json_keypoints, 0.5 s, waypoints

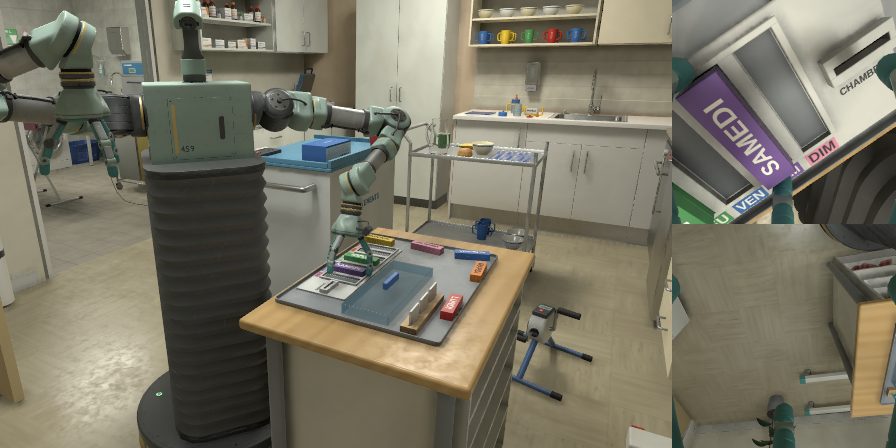R 374 -253 392, 0 0 -100, 0 100 0, 142, tips 0 -82 147, 71 41 147, -71 41 147. L 286 328 41, 21 -23 -95, 60 -74 31, 130, tips 0 74 146, 62 -38 148, -62 -38 148. Base. Camera 1453 -160 584, -88 35 -31, 37 93 0
{"right": {"points": [374.3, -253.5, 511.8, 374.1, -334.5, 391.7, 374.0, -172.4, 391.8], "thumb": [0.0, -81.8, 146.7], "index": [70.7, 40.8, 146.7], "middle": [-70.7, 40.8, 146.7]}, "left": {"points": [261.2, 355.7, 154.6, 331.1, 272.3, 64.1, 240.7, 382.8, 17.2], "thumb": [0.0, 74.4, 146.4], "index": [61.7, -38.2, 147.5], "middle": [-61.9, -37.5, 147.6]}, "base": [0.0, 0.0, 0.000]}

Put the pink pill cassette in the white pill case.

{"right": {"points": [374.3, -253.4, 511.8, 374.1, -334.3, 391.8, 374.0, -172.2, 391.9]}, "left": {"points": [262.2, 367.4, 193.2, 334.0, 280.9, 103.9, 239.8, 397.3, 54.6], "thumb": [0.0, 77.4, 146.4], "index": [66.3, -38.9, 146.4], "middle": [-66.9, -38.3, 146.3]}}
